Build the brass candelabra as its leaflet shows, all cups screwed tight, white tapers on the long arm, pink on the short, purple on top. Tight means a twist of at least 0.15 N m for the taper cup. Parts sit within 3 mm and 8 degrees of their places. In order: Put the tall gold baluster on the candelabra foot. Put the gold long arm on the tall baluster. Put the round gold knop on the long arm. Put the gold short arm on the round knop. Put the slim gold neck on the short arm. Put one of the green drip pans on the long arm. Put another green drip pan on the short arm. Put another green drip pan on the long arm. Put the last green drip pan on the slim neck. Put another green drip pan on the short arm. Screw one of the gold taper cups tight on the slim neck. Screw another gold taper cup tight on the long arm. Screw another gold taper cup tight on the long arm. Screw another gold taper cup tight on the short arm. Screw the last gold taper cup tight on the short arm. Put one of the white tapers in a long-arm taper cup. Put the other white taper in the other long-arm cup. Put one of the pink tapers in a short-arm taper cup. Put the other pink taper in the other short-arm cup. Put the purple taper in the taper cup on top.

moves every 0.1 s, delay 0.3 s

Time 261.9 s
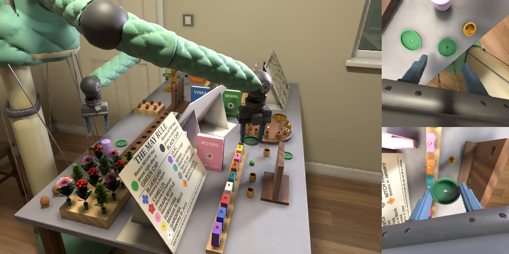C528 R554635479500600500600500506053e445526439 L393665550500600501403500476069e431582668

hold
L499510501e490515504
L499522501e480529507
L498531501e480528504
L498533499e486519498
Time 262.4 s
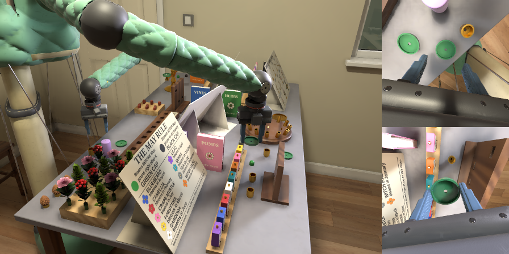C528 R554635479500600500600500506053e445526439 L393666550500600500403500477069e430582666

L499530499
L499523500
L499514500
L499508500
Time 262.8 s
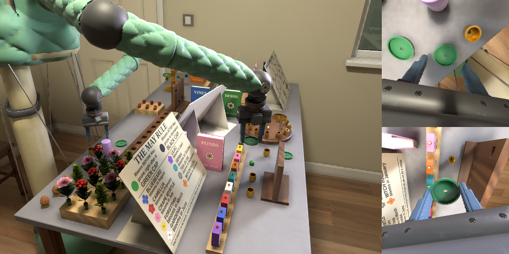C528 R554635479500600500600500506053e445526439 L392679550500600501403500477069e422594667

L499503500
hold
hold
L498499501500500500476
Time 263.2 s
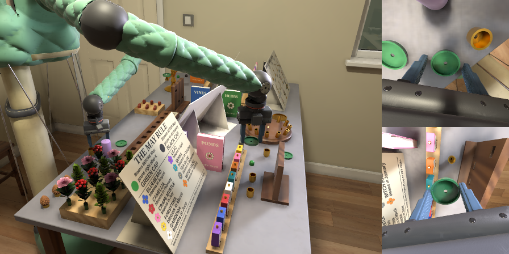C528 R554635479500600500600500506053e445526439 L392685549500600500403500477069e421595667

hold
hold
hold
hold
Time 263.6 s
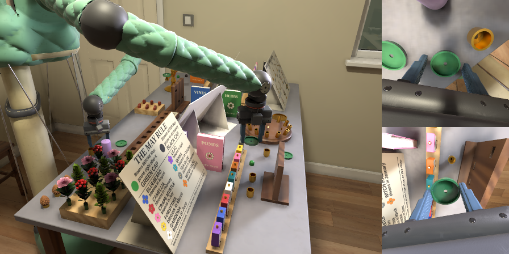C528 R554635479500600500600500506053e445526439 L392686549500600500403500477055e421595667

hold
L500486500
L500472500
L500457501500497500500
L499446503500494500500e510486507
L500438507500491500500e509486511
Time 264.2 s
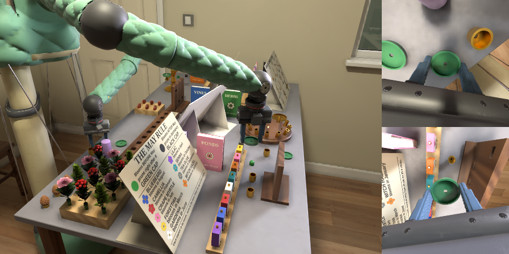C528 R554635479500600500600500506053e445526439 L392684549500600500403500477054e422595667

L501435511500488500500e509485514
L504437517500486500500e509484518
L507439523501486500500e508483522
L510444531501485500500e505484531
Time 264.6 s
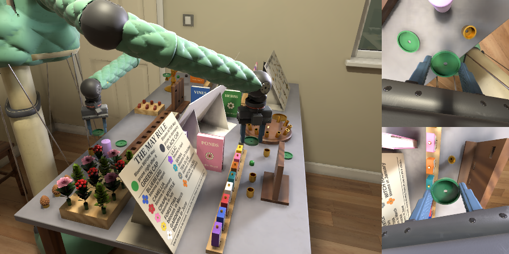C528 R554635479500600500600500506053e445526439 L393660551500600500405500468054e427587672

L513449538500484500500e502484539
L516455546500483500500e499484548
L516461552501483500500e495484552
L518469555501482500500e489485557
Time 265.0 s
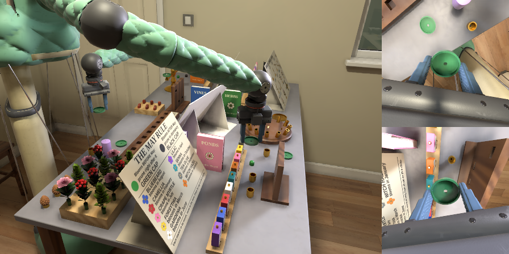C528 R554635479500600500600500506053e445526440 L397636561500600500414500449054e428581686

L521475559501481500500e482485562
L522482561501481500500
L522488561500480500500
L522493560500480500500
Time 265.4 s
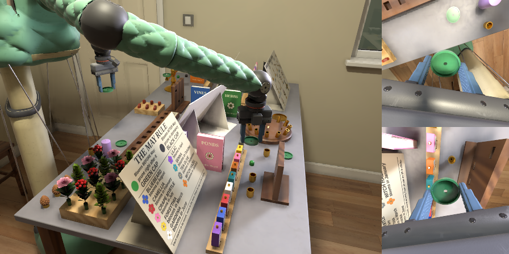C528 R554635479500600500600500506053e445526439 L404622579500600499427500431054e426576703

L523496562501480500500
L523497562501480500500e461488556
L522499561500479500500
L521499562500479499500
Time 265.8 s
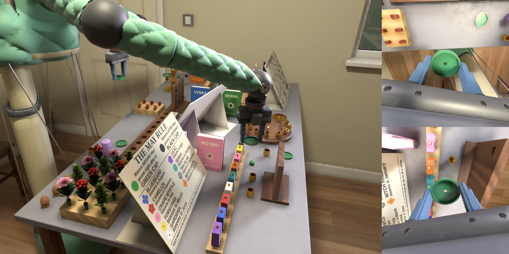C528 R554635479500600500600500506053e445526439 L413617604500600499449499414054e414570730

L522498564501478499500
L522499563500479500500
L522501563500479500500
L523501563500479500500
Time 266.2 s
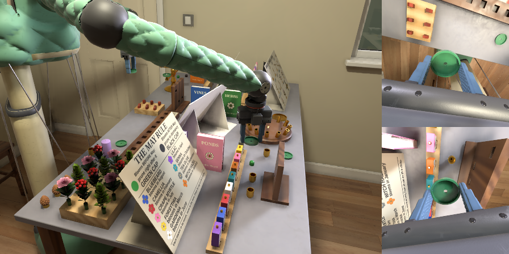C528 R554635479500600500600500506053e445526439 L424616630500600499477499403054e396565754

L523500563501479500500
L523499562501479500500
L523499562500479499500
L523499563500479499500
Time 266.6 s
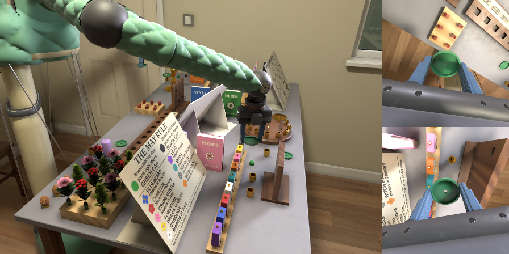C528 R554635479500600500600500506053e445526439 L433617657500600499508499400054e377558770

L522499564500480499500
L521499561501481500500
L521500561501480500500
L522499561500481500500
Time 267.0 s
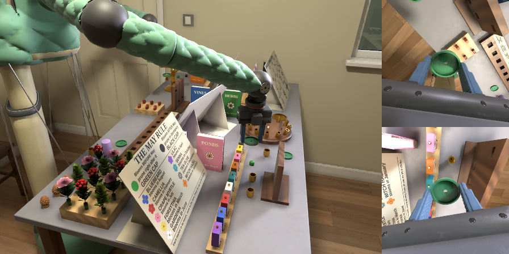C528 R554635479500600500600500506053e445526439 L445617686500600499541499409054e358551781

L522500564500481500500
L521500563500482499500
L520502562501482499500
L520503563501483499500e501495501
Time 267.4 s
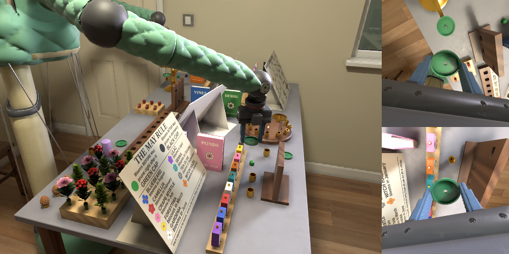C528 R554635479500600500600500506053e445526440 L453617708499600499562500422054e352549784

L520505562500484500500
L522509561500484500500
L523515557501485500500
L521521552501487499500
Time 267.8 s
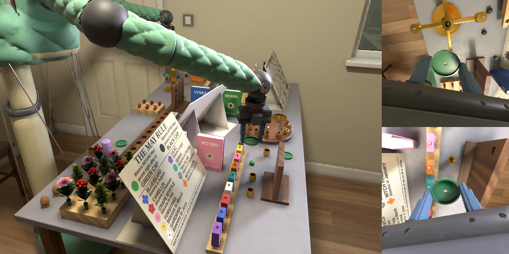C528 R554635479500600500600500506053e445526440 L464619738500600499582500442054e347545786

L519526547501488499500
L514529534501490499500
L508529521501493499500
L503525511500495500500
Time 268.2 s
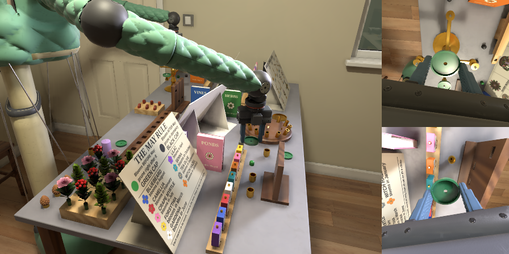C528 R554635479500600500600500506053e445526440 L472625759500600499591500459054e349547785

L501519504500497500500e514508493
L500510500
hold
hold
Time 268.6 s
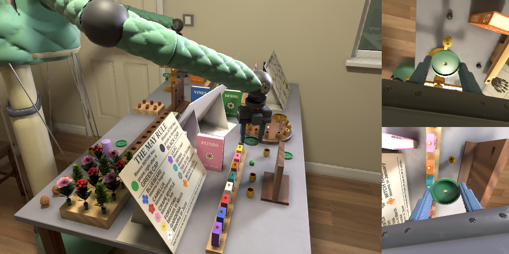C528 R554635479500600500600500506053e445526439 L477638770500600499596500471054e354553782

hold
L501504509
L503510516
L503514515
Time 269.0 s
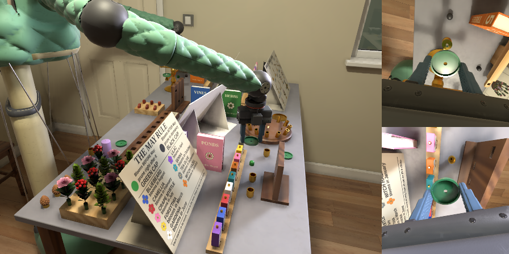C528 R554635479500600500600500506053e445526439 L477639769500600500596500471054e354552782

L501514510
L500509505
L499504502
hold
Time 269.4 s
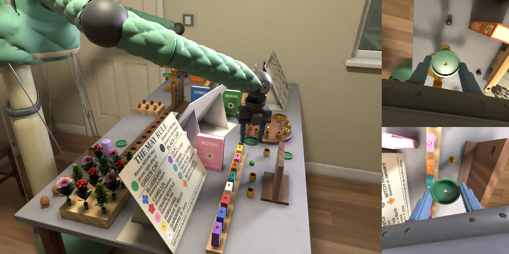C528 R554635479500600500600500506053e445526439 L479644775500600499596500471054e356555780

hold
hold
hold
L498501500
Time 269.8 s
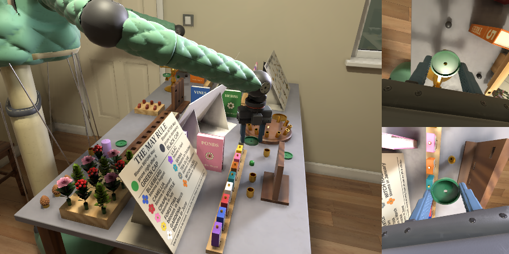C528 R554635479500600500600500506053e445526439 L479646775500600500596500471054e356555780

L497502500
L497504501
L498505501
L498507500
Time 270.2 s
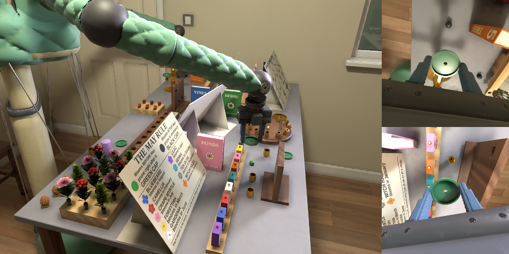C528 R554635479500600500600500506053e445526439 L479647775500600500596500471054e356555780

L498507499
L498505500
hold
hold
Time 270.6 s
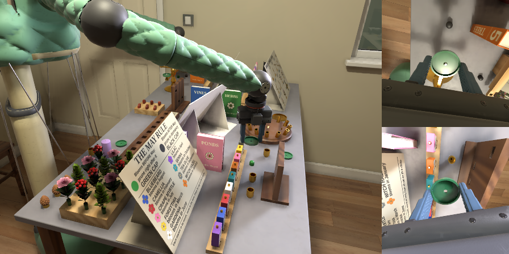C528 R554635479500600500600500506053e445526439 L478650775500600500596500471054e356557779

hold
L499500500500500500515
hold
hold
hold
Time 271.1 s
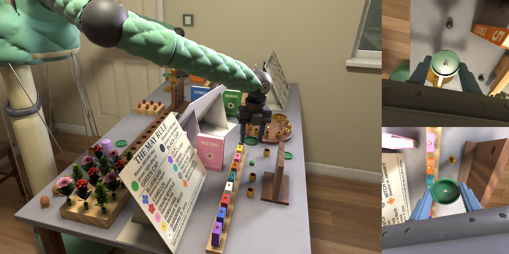C528 R554635479500600500600500506053e445526439 L478651775500600500596500471054e356557779

L498496500
L498485500
L497473497
L494463485
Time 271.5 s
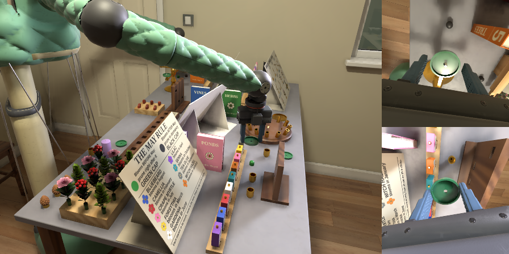C528 R554635479500600500600500506053e445526439 L478651775500600500596500471069e357557779

L490460470
L486465453e497490504
L482475443e499494502
L478483435
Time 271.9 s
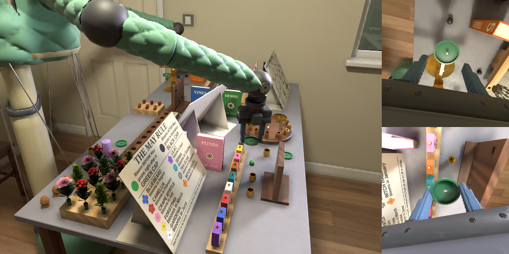C528 R554635479500600500600500506053e445526439 L476637769500600500596500471069e353553782

L477490435
L477495435
L478498435
L479501434
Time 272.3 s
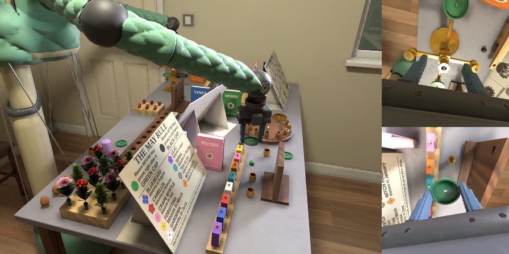C528 R554635479500600500600500506053e445526439 L470630747500600500596500471069e350550784

L480505433e518515490
L481509436e521516488
L483512441
L485515451
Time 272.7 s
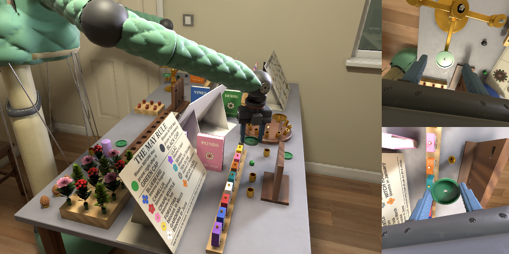C528 R554635479500600500600500506053e445526440 L460630716500600500596500471069e352556781

L487517461
L490517476
L493515488
L496509496
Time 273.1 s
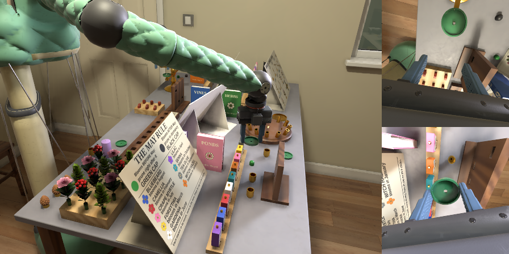C528 R554635479500600500600500506053e445526440 L454636695500600500596500471069e358563776

hold
hold
hold
B498497504
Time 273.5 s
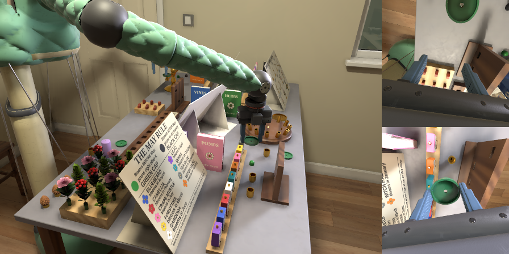C528 R554635479500600500600500506053e445526439 L453641692500600500596500471069e359566775

B493490516
B486479532
B480469546
R497498497500500500500 B476461557
B473457564
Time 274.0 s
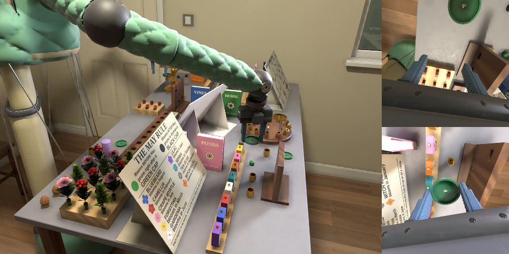C528 R556635482500600500600500508053e448526440 L451641693500600499596500473069e355566773

B472456566
R500499502 B474459562
B478465552
B483473540
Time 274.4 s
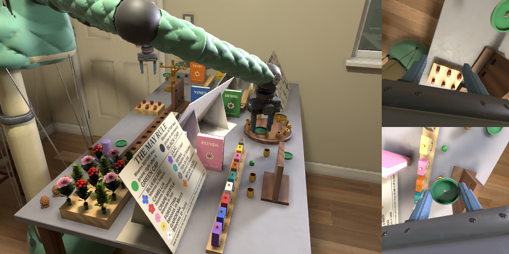C528 R569635500500600500597500523053e468526443 L432641693500600500599500488069e326566758

B490486522
hold
hold
hold
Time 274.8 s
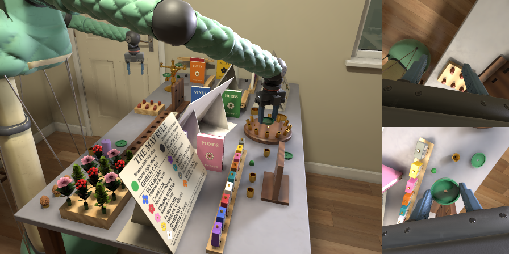C528 R579635521500600500593500538053e488527450 L415641690500600500600500503069e299566739

hold
hold
hold
hold
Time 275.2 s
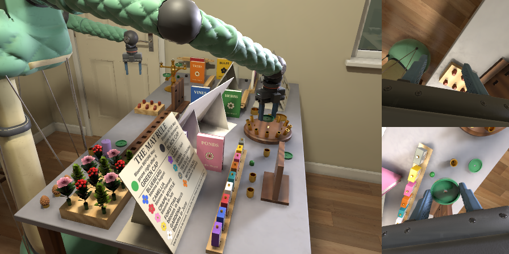C528 R579635525500600500592500539053e490526450 L412641691500600499600500505069e296566737

hold
hold
R498485502500497500500 L498500488500498500500
R497471503500493500500 L499501473500496500500
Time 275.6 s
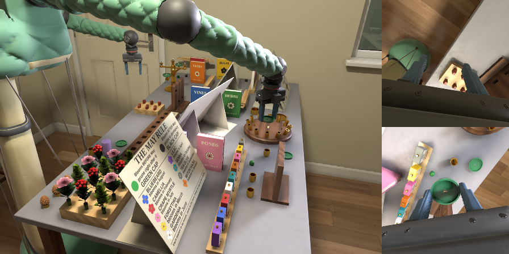C528 R579635523500600500592500539053e489526450 L413641690500600500600500504069e296566737

R495457506500489500500 L499502457500492500500
R491449512500485500500 L499503447500489500500
R487445523500482500500 L501506438500487499500
R484449533500480500500 L502507436500485500500
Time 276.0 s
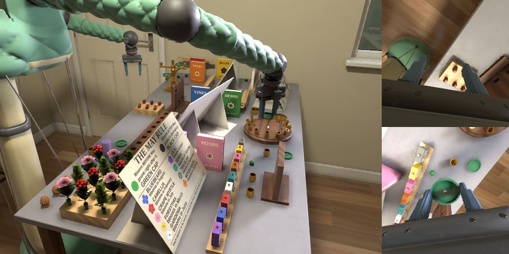C528 R579630524500600500590500543053e489525449 L413641685500600499600500507069e298568736

R481457545500477500500 L501507434500483500500
R479468553499476501500 L501504436500482500500
R477477558499475501500 L501504434500481500500
R476485559500475500500e519509532 L501504435500481500500
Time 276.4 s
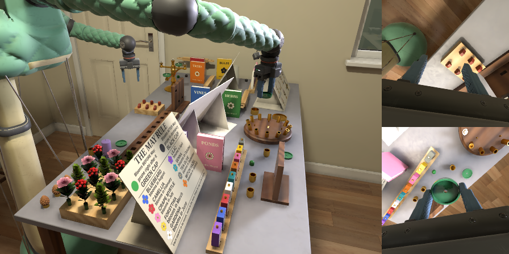C528 R574607535501600500574499567053e488520447 L413644658500600500596500528069e310583727

R474492562501473500500 L500505432500481500500
R473498561500472500500 L500504433500480500500
R473504561500472500500 L500505433500480500500
R473506562500471500500 L500506434500480499500
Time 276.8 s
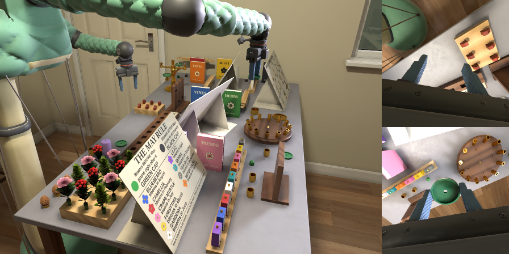C528 R565599559500600500544500590053e495523458 L414646630500600500584500554069e322599712

R473508561500470500500e518514546 L499508436500481499500
R472509562501469500500 L499509436500481500500e521532447
R473508563501469500500 L500511435500482500500
R473509563500469500500 L500512435500483500500
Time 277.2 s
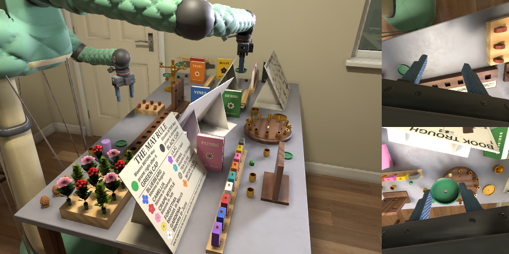C528 R555601585500600499504501600053e502529474 L415649602500600500565500576069e331615691

R474508561500469499500 L500514439500485499500
R473507561500468499500 L499516443500487499500
R474507559500468500500 L499518455500490499500
R473508561501468500500 L499519464499492500500
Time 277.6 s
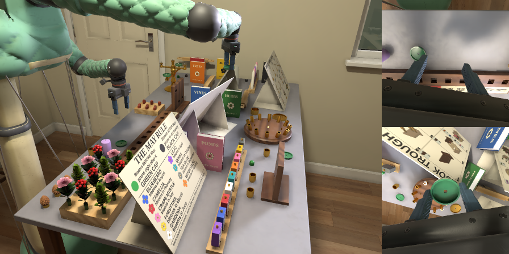C528 R546606608500600499465500594053e507533489 L415654579500600500547500589069e336624673

R473509560501469500500e503511558 L500517480499494500500
R472509560500468500500e501508560 L500514490
R473509561500468500500 L499508497500499499500
R474509560501470499500 L499502499
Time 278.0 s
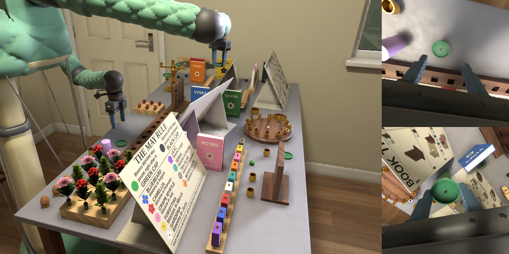C528 R536610633500600500427500568053e510538511 L415661559500600500532500595069e338631655

R474509561501471499500
R474509560500471499500 L499498499500500500500
R474510560500472500500
R473510561501472500500
